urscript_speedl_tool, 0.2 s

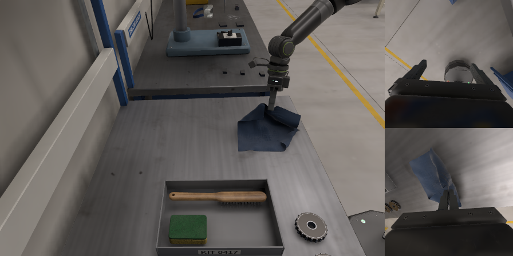R 257 561 768, -9 96 -27, 32 29 90, 2. L 597 552 -88, 0 100 0, -69 0 72, 110. Camera 1547, -3 65 76, 100 5 0

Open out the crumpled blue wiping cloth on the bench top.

speedl(in_tool([0.040, 0.108, 0.014, 0.60, -0.06, -0.19]), a=5) # right
rq_move(255) # right
speedl(in_tool([0.002, 0.000, 0.001, 0.00, 0.00, 0.00]), a=5) # left
rq_move(0) # left
